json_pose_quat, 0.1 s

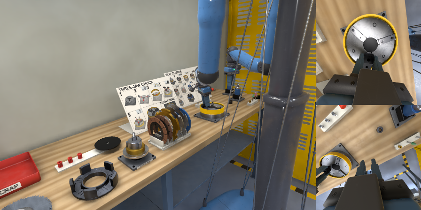R 410 -300 182, 0 0 -100, -17 -98 0, 20. L 399 -61 92, -5 -17 -98, -95 31 0, 28. Base. Camera -531 811 533, 83 -45 -33, -50 -87 -7
{"right": {"position": [0.410, -0.300, 0.182], "rotation": [0.002, -0.996, 0.087, 0.000], "gripper": 0.020}, "left": {"position": [0.399, -0.061, 0.092], "rotation": [0.070, 0.586, -0.806, 0.053], "gripper": 0.028}, "base": [0.000, 0.000, 0.000]}

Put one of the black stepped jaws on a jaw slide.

{"left": {"position": [0.399, -0.061, 0.087], "gripper": 0.001}}
